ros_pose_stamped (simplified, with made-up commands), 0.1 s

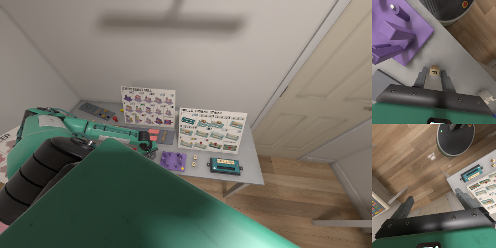R 406 -410 494, 0 0 -100, 0 100 0, 110. L 320 413 31, 0 0 -100, -80 60 0, 36. Base. Head 29 52. Camera 120 36 822, 54 30 -78, 48 -88 0
right_pose: {position: {x: 0.4064, y: -0.4105, z: 0.4942}, orientation: {x: 0.000, y: -1.000, z: 0.000, w: 0.001}}
right_gripper: {position: 0.1100}
left_pose: {position: {x: 0.3196, y: 0.4128, z: 0.0311}, orientation: {x: 0.448, y: -0.894, z: 0.001, w: 0.001}}
left_gripper: {position: 0.0360}
base: {forward: 0.0000, left: 0.0000, turn_left: 0.000}
head: {pan: 0.501, tilt: 0.900}

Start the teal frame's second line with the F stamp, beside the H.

right_pose: {position: {x: 0.4063, y: -0.4105, z: 0.4942}, orientation: {x: 0.000, y: -1.000, z: 0.000, w: 0.002}}
left_pose: {position: {x: 0.3191, y: 0.4132, z: 0.0315}, orientation: {x: 0.448, y: -0.894, z: 0.001, w: 0.001}}
left_gripper: {position: 0.0000}
base: {forward: -0.0001, left: -0.0001, turn_left: 0.000}
